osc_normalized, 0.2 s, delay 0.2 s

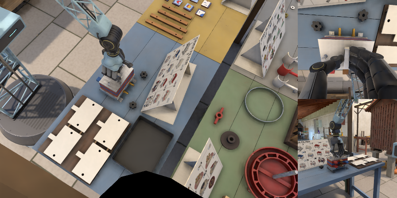R 692 245 134, 0 -5 -100, -9 -100 5, 10, tips 0 -20 175, 30 14 178, 0 14 178, -30 14 177. Base. Camera 1105 -264 1222, -16 38 -91, 89 45 3

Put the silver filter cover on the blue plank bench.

[0.000, 0.000, 0.079, 0.000, 0.000, 0.000, 1.00, 0.000, 0.000, 0.000, 0.000, 0.000, 0.000, 0.000, 0.000, 0.000, 0.000, 0.000, 0.000, 0.000, 0.000, 0.000]
